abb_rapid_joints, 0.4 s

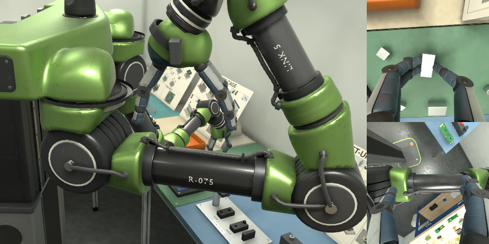R joints 16 85 132 -1 108 -8, 235 -245 1433, 11 8 -99, 98 -19 10, 126, tips 0 -74 146, 12 74 147, -12 74 147. L joints 53 25 82 23 -73 143, 468 669 873, 0 1 -100, 96 28 1, 19, tips 0 18 145, 12 -19 147, -12 -19 146. Torso joints 618. Base. Camera 194 -786 1661, 7 91 -40, 100 -5 6
T_ROB_R: MoveAbsJ [16.2,84.8,132.0,-1.5,108.5,-8.3], vmax, fine, tool0;
T_ROB_R: g_MoveTo 126.1;
T_ROB_R: Set_thumb [0.0,-73.6,146.1];
T_ROB_R: Set_index [11.5,73.6,146.7];
T_ROB_R: Set_middle [-11.5,73.6,146.7];
T_ROB_L: MoveAbsJ [53.3,24.6,82.0,23.5,-73.4,142.9], vmax, fine, tool0;
T_ROB_L: g_MoveTo 19.4;
T_ROB_L: Set_thumb [0.0,17.6,145.2];
T_ROB_L: Set_index [11.5,-18.5,146.8];
T_ROB_L: Set_middle [-11.5,-19.3,146.4];
Set_torso [618.4];
Set_base [0.0,0.0,0.0];

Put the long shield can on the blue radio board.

T_ROB_R: MoveAbsJ [16.2,84.8,132.0,-1.4,108.3,-8.4], vmax, fine, tool0;
T_ROB_R: Set_thumb [0.0,-73.7,146.1];
T_ROB_L: MoveAbsJ [49.2,10.3,107.8,14.2,-71.3,146.3], vmax, fine, tool0;
T_ROB_L: g_MoveTo 4.6;
T_ROB_L: Set_thumb [0.0,8.4,142.3];
T_ROB_L: Set_index [11.5,-10.5,144.6];
T_ROB_L: Set_middle [-11.5,-12.6,144.6];
